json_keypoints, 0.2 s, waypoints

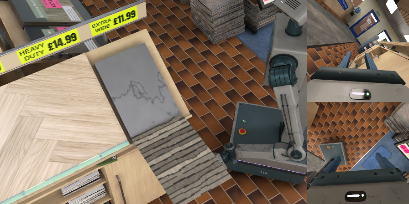R 352 -530 1057, 0 0 -100, 0 -100 0, 110. L 347 565 527, 50 87 0, 56 -32 76, 44. Camera 265 1579 2372, 21 -60 -77, -96 -27 -5
{"right": {"points": [352.6, -530.4, 1177.2, 352.4, -465.3, 1057.2, 352.4, -595.3, 1057.1]}, "left": {"points": [287.8, 460.9, 527.7, 365.2, 554.9, 551.8, 329.4, 575.2, 502.9]}}

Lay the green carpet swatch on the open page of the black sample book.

{"right": {"points": [352.8, -530.3, 1152.8, 352.7, -465.3, 1032.8, 352.7, -595.3, 1032.8]}, "left": {"points": [288.2, 460.5, 503.2, 365.7, 554.5, 527.3, 329.8, 574.8, 478.4]}}
